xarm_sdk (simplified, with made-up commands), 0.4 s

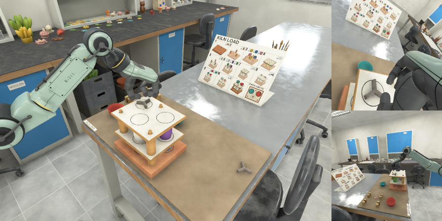R 563 -70 227, 1 0 -100, 94 -35 1, 12, tips 22 34 129, 23 78 131, 8 53 89, -13 48 80. Base. Camera 214 -606 645, 51 61 -60, 77 -64 0
arm.set_servo_cartesian([562.7, -69.6, 226.7, 179.4, 0.1, 69.6])
arm.set_gripper_position(87)
arm.move_thumb(22.3, 34.5, 128.7)
arm.move_index(23.5, 77.9, 130.8)
arm.move_middle(8.3, 52.8, 89.4)
arm.move_ring(-13.2, 48.3, 79.6)
base.move(0.0, 0.0, 0.0)

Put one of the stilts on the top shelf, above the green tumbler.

arm.set_servo_cartesian([563.2, -69.5, 222.5, 180.0, 0.0, 70.0])
arm.move_thumb(22.1, 35.0, 129.0)
arm.move_index(23.4, 78.1, 131.0)
arm.move_middle(8.3, 52.8, 89.9)
arm.move_ring(-13.2, 48.4, 80.1)
base.move(0.1, 0.0, 0.0)
